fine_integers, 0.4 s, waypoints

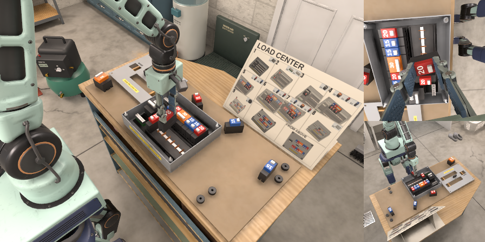R 406 21 181, -1 -1 -100, -98 -19 1, 37. Base. Camera 80 -432 774, 43 50 -75, 75 -66 -1
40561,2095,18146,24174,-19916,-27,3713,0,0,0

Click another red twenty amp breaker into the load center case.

40901,7777,16132,22205,-22136,-53,2478,-3,2,0
